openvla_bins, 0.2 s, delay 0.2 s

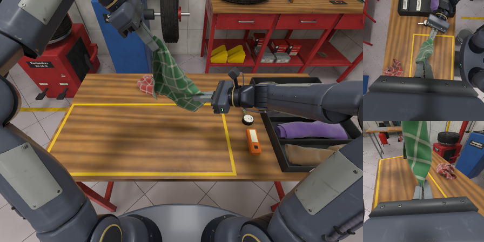R 56 -86 609, -86 -6 51, 36 -79 50, 3. L -78 -213 473, 52 46 72, 0 84 -54, 2. Base. Head 0 52. Camera 616, 0 -61 -79

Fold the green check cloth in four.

135 119 128 125 137 112 10 122 128 133 129 130 126 0 128 128 128 128 128
